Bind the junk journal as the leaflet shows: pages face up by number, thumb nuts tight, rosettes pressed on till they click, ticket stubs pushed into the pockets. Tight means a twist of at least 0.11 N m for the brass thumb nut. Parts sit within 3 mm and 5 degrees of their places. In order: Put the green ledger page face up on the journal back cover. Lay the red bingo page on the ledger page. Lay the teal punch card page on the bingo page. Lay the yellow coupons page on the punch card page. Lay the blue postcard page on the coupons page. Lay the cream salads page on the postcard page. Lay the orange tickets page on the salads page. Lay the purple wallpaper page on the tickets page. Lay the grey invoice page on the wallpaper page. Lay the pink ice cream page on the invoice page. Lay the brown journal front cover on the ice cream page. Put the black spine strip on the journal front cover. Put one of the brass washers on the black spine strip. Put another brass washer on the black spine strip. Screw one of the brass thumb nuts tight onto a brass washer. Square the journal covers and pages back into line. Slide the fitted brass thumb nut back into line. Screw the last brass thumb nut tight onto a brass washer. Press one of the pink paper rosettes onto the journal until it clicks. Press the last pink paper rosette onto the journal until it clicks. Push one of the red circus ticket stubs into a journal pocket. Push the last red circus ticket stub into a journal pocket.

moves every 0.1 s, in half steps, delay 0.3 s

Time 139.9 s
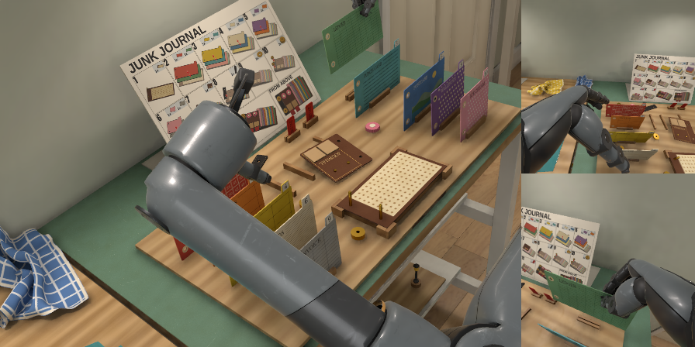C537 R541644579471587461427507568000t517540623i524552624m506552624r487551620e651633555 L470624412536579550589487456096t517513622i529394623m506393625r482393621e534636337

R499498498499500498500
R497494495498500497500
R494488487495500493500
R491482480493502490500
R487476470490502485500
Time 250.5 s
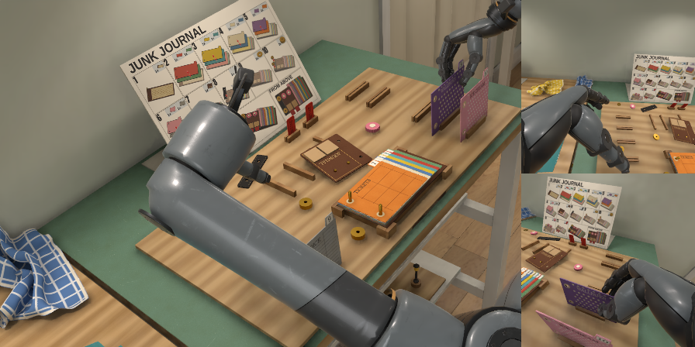C537 R583670536471587461427506568016t517530624i525562625m506563625r486565621e695591528 L470624412536579550589487456096t517513622i529394623m506393625r482393621e538631338

Rt500505500i499494499m500494500r500496500
Rt500505500m500494500r500496500
Rt500505500r500496500
Rt501507497i499494498m500498498r501492500
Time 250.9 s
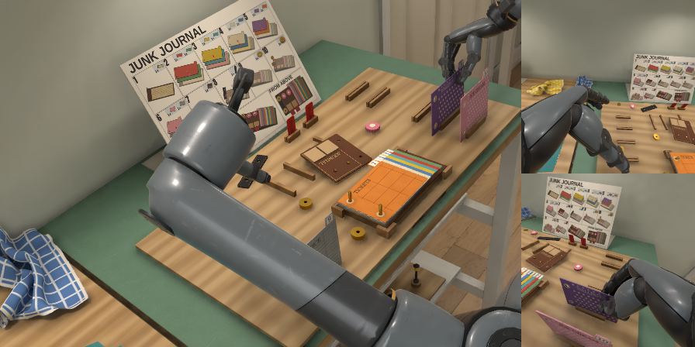C537 R583670536471587461427506568003t517535624i524554626m506556625r486560621e695591528 L470624412536579550589487456096t517513622i529394623m506393625r482393621e538631338

Rt503522490i499485494m500495496r501491500
Rt505534481i498478489m500490494
Rt506537479i498476487m500490494r500494497
Rm500490494r501492496
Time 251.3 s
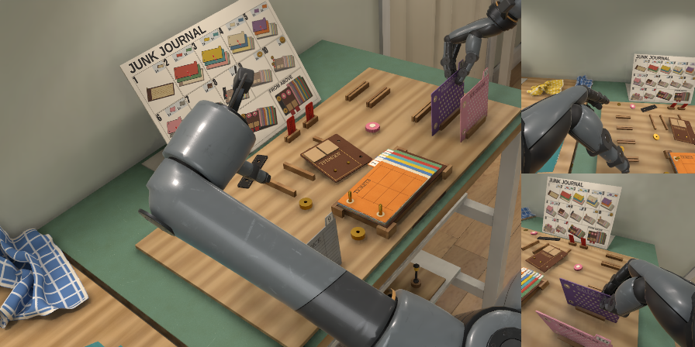C537 R583670536471587461427506568000t517538624i524552625m506553625r487553621e695591528 L470624412536579550589487456096t517513622i529394623m506393625r482393621e538631338

R500498500
R500494500m500490495r501493497
R500486500
R500478500500500500500
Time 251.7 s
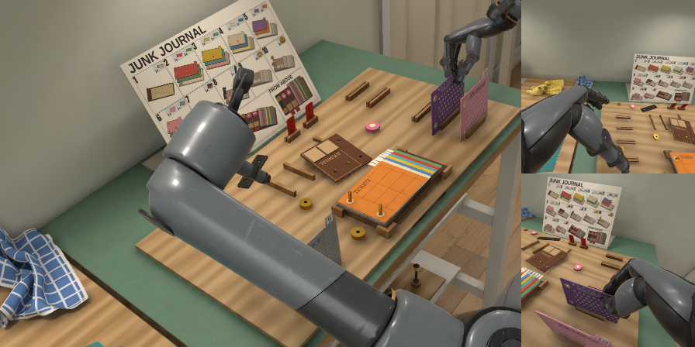C537 R583670536471587461427506568000t517540623i524551625m506552624r487552621e695591528 L470624412536579550589487456096t517513622i529394623m506393625r482393621e538631338

R500466500
R499456498
R500444500
R502436499
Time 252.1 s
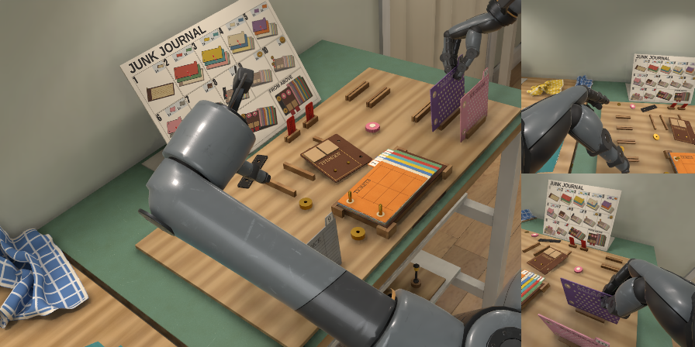C537 R582665536471587461427506568000t517540623i524551625m506551624r487550621e696590526 L470624412536579550589487456096t517513622i529394623m506393625r482393621e538631338

R501434497499500498500
R497432495498500497500
R492440491495500493500
R484452487490500490500
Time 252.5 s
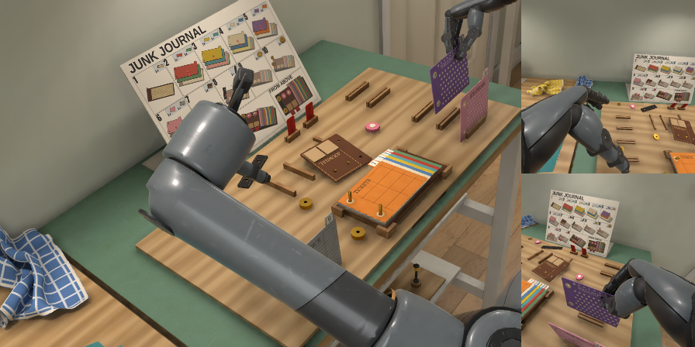C537 R583652536471588461427506568000t517540623i524551625m506551624r487550621e699587522 L470624412536579550589487456096t517513622i529394623m506393625r482393621e538631338

R478468481487502485500
R471478476485502481500
R468486471484504477500
R464492469483504475500i498475487m500492496
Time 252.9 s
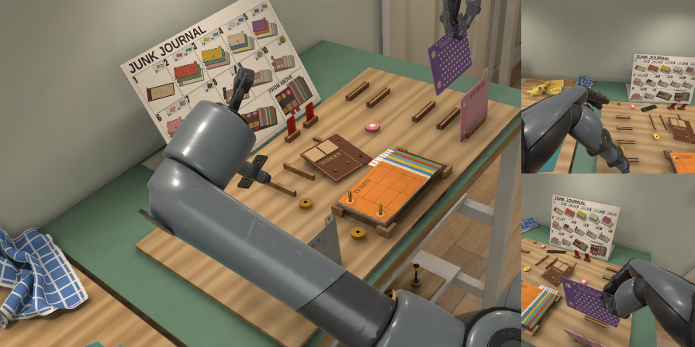C537 R580642533478587456428516568000t517540623i524551625m506551624r487550621e696588525 L470624412536579550589487456096t517513622i529394623m506393625r482393621e538631338

R459498465480504475500
R455504463479504473500
R452510458481504472500
R448516453481502472500e394536536
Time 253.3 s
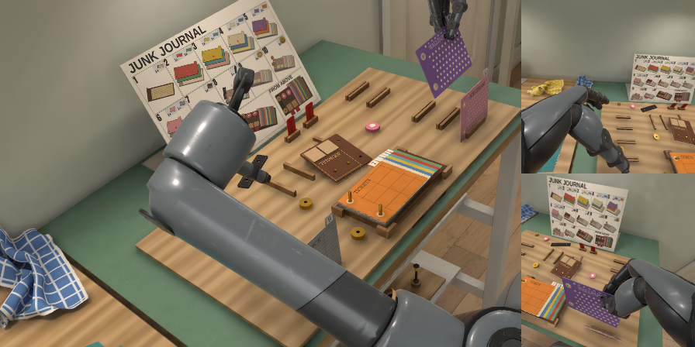C537 R573640525492583444435538566000t517540623i524552625m506551624r487550621e682597538 L470624412536579550589487456096t517513622i529394623m506393625r482393621e538631338

R444522451481502472500
R444522451481504472500
R447524451479504473500
R447524451479504473500
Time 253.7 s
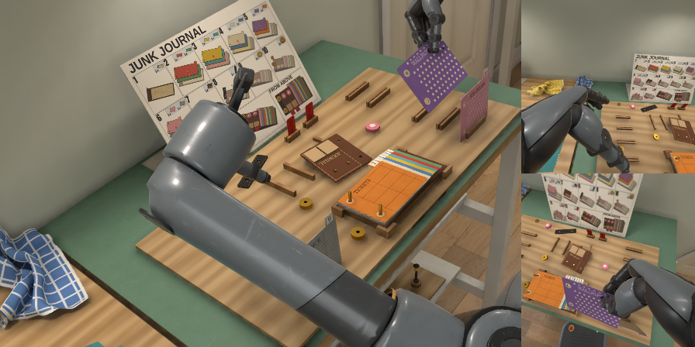C537 R562642515507573432447560560000t517540623i524551625m506551624r487550621e659605547 L470624412536579550589487456096t517513622i529394623m506393625r482393621e538631338

R447524451479504473500
R446522450479506473500r500494497
R446524450479506473500
R446522452479504473500
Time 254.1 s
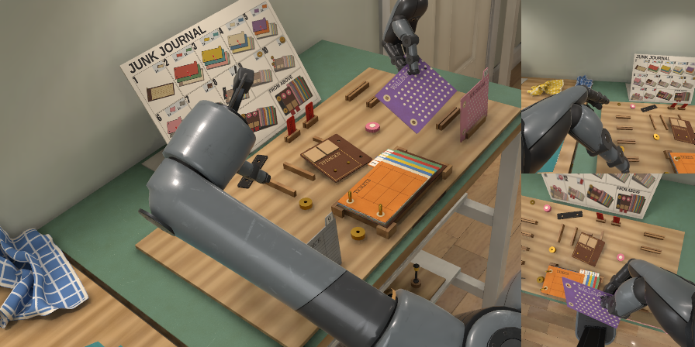C537 R551647504519559421464579550000t517540623i524551625m506551624r487550621e637612546 L470624412536579550589487456096t517513622i529394623m506393625r482393621e538631338

R447524451479504473500
R449522450481504472500
R453524452482504474500
R458528456483504478500
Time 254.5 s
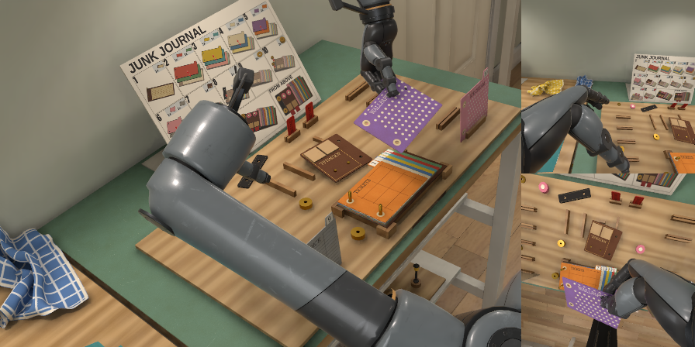C537 R539652493527541413484591537000t517540623i524552625m506551624r487550621e618618540 L470624412536579550589487456096t517513622i529394623m506393625r482393621e538631338

R470534463485504481500
R482540471488504486500
R495544479494502492500
R501544484
